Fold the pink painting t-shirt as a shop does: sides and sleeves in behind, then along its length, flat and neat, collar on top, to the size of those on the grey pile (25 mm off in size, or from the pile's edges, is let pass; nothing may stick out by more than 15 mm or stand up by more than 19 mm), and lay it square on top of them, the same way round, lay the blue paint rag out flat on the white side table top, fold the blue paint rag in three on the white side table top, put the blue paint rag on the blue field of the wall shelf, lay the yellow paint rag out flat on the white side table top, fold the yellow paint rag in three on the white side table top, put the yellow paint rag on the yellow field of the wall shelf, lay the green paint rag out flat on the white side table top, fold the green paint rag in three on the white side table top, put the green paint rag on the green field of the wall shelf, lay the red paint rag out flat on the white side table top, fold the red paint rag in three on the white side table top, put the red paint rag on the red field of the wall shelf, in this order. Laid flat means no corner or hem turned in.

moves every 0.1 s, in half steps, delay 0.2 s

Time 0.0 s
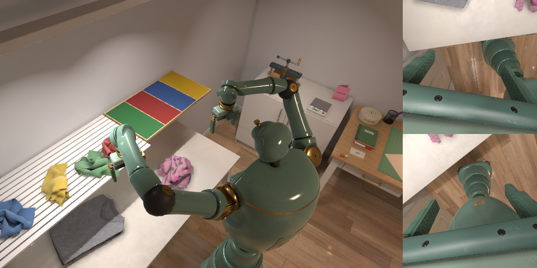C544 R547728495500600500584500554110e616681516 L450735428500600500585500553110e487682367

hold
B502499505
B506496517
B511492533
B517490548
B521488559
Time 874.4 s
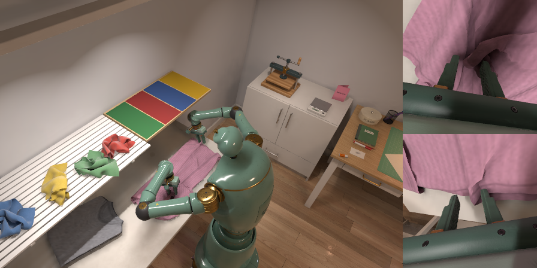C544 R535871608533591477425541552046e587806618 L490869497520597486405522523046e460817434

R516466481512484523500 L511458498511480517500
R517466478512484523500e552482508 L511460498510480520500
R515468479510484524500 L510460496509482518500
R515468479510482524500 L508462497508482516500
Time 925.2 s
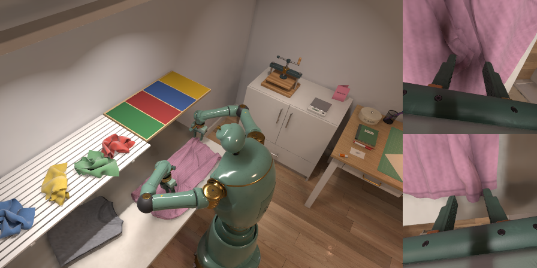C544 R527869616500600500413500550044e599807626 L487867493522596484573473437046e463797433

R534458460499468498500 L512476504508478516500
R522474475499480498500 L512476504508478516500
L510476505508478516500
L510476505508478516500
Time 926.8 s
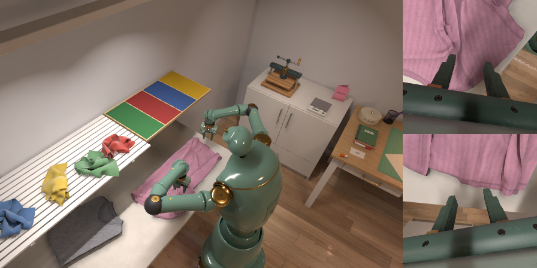C544 R548858601500600500404501527044e618802620 L505855489501600500593500464046e479788423

B458493499
B470495499
B484498500
hold
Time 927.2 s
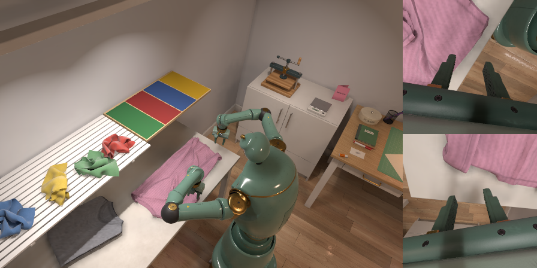C544 R565857593500600500404500527044e632802613 L521855482500600500593500463046e492788417

hold
hold
hold
R500504496499504498500 L504506507501494502500
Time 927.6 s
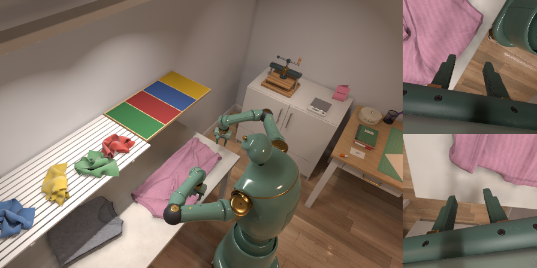C544 R566858592500600500404500527044e636802611 L523855481500600500593500463046e496788415

R496512493498508497503 L507514515499486503500
R492520491497514492500 L513522525500478504500
R493526488496518490497 L520526532501470506500
R493530488496520490500 L521530537501466506500
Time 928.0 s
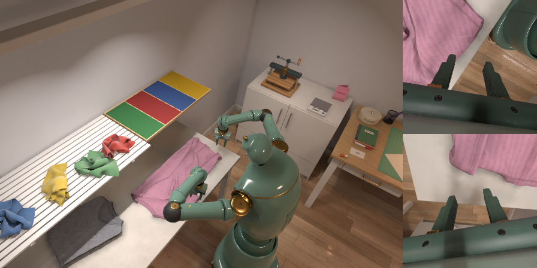C544 R565860591503600498406504533044e633803611 L524858484498600500596502473046e495788420

R493532488496520490496 L521530537501466506500
R493534488497518492500 L521532534501468506500
R494536490497514495500 L520534532501470506500
R496538493498508497500 L516542525500478504500
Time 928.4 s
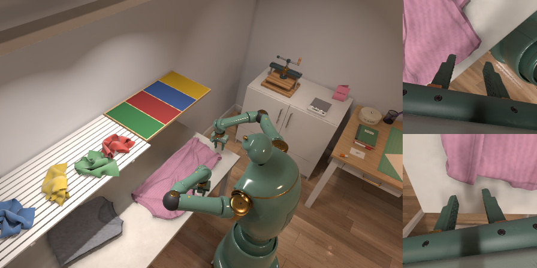C544 R564868588510599495412512547040e627805610 L529865492493600499600507498046e493788436

R496538498499504498500 L511550517501486502500
R498532497 L504544510
R499522498500500500493 L498530501503498501492
R502512496 L496516498
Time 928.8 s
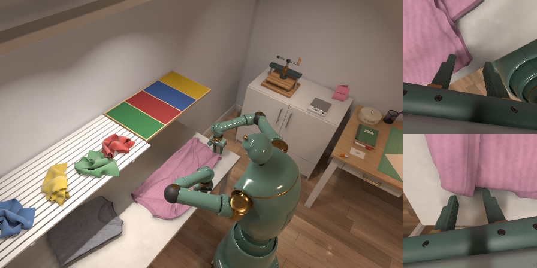C544 R563875588512599493414514550040e625808609 L531874496491600498599509510046e493792445

R505506497501500502490 L493506497500500500490
R505502497 L492500498
R507500496 L492500498500500500492
R507500496499500498490 L492500498
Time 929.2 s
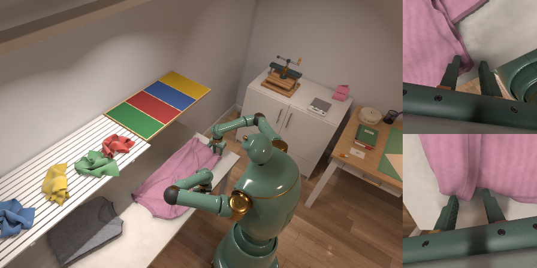C544 R563878587511599493414513550030e625810609 L530877496491600499599509511031e493796444

R507500496500500500490 L492500498500500500490
R507500496500500500493 L493500500500500500490
R508500495500500500490 L493500500500500500493
R507498496500500500490 L492500498500500500493
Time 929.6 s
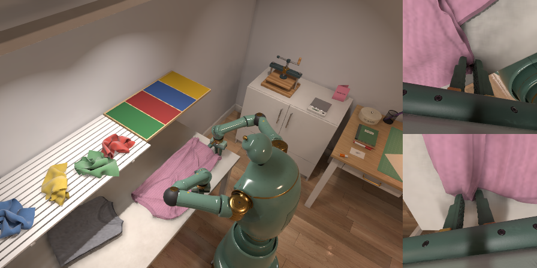C544 R564878586511599493414513550020e626810609 L528878496491600499599509511013e493796443

R507496496500500500490 L492498498500500500495
R510490496500500500495 L493492497
R511486498500500500495 L493484497
R511482498 L494480499
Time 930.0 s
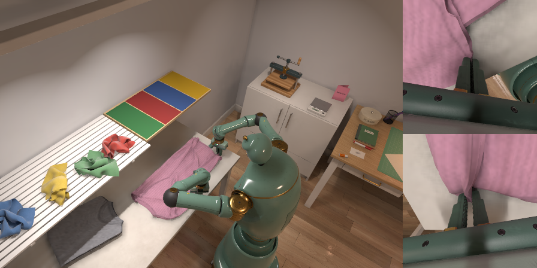C544 R566877585512599493414514550003e627810610 L526877495492600499599509511002e493796441

R511480498 L494480499
R511480498 L494480499
R511482498 L494482499
hold
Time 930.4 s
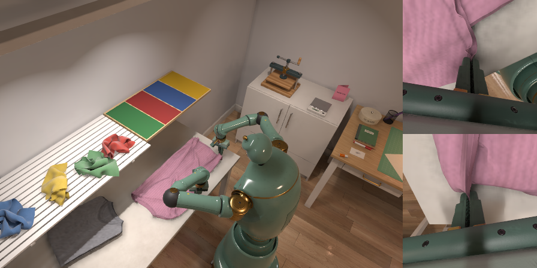C544 R568874585511599493414513550003e629808610 L525873495491600499599509511002e493793439

R502496499
L500498500
hold
hold
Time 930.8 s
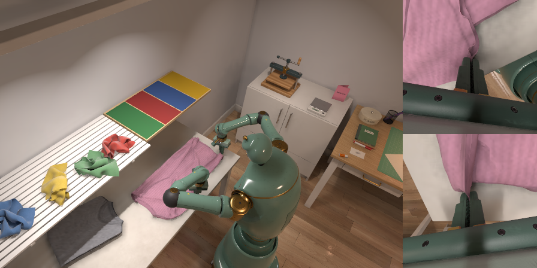C544 R569872585512599493414514550003e631807610 L524872495492600499599509511002e493792439

R508494495498500497500
R515490490496500493500
R524486485495500489500
R532482480494500487500
